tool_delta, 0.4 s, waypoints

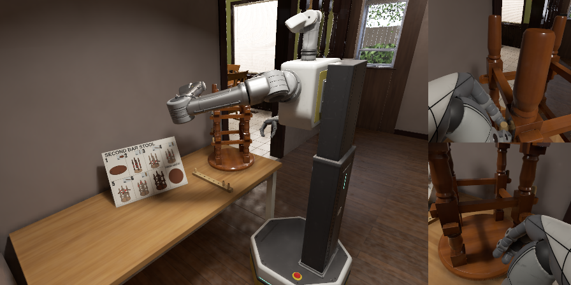R 332 621 1566, -27 86 -43, -85 0 53, 44, tips 14 21 134, 25 81 136, 6 81 135, -12 81 131. L -34 417 1477, 58 81 6, 8 2 -100, 0, tips 17 -39 134, 18 -62 135, 7 -48 68, -11 -46 60. Base. Camera 1411, -2 39 92, 100 4 0

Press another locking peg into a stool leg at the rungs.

R500500500500500500501t500500500i499500500 L496501506500500500499t504472488i505527487m500501500r500501500 B500500500
